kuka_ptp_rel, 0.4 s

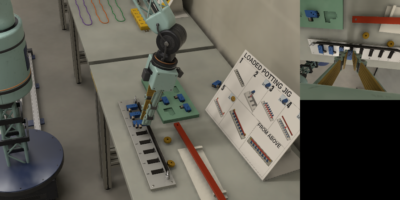R joints 47 53 89 -11 49 -36, 543 -632 936, -23 3 -97, -6 -100 -2, 20. Torso joints 227. Base. Camera 179 -1823 1957, 24 76 -60, 96 -29 2

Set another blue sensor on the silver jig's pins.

PTP_REL {A1 0.31, A2 1.19, A3 -0.13, A4 -0.71, A5 -1.18, A6 -1.81}
GRIP(8.5)
